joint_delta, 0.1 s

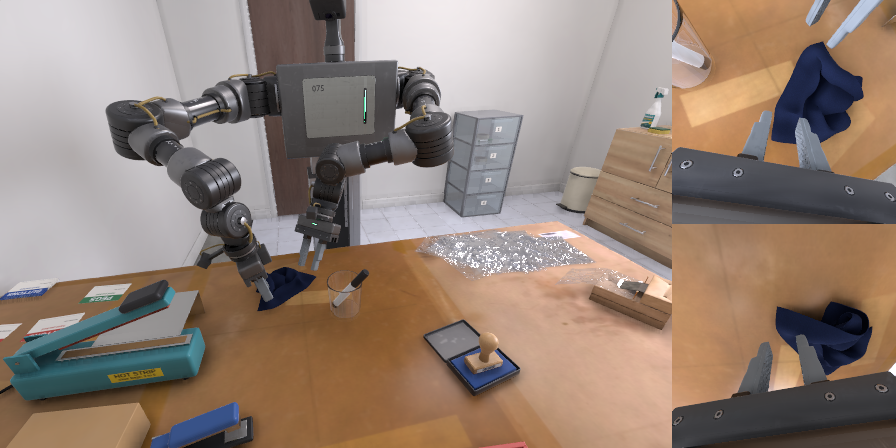R joints 86 38 -108 93 -63 8 39, 513 -248 56, -9 22 -97, -96 -28 3, 30. L joints 78 -10 -107 100 -63 -43 156, 424 -140 57, 40 -35 -85, -62 -78 3, 30. Torso joints 721. Camera 1096 -142 518, -88 10 -46, 14 99 -4

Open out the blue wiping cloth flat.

R495505504497504501512500 L500500500501501499499500
